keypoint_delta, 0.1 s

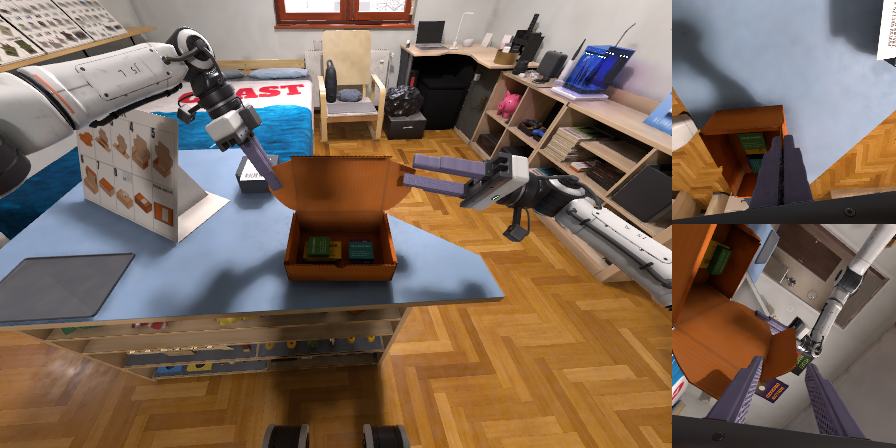R 151 250 380, -98 -8 19, -1 -90 -43, 56. L -138 317 437, 40 91 -10, 0 11 99, 2. Base. Head 0 46. Camera 471, 0 72 69, 100 0 0

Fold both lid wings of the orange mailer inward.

R522476519502523471491549467 L500500500500499496500500505 B500500500 E500500
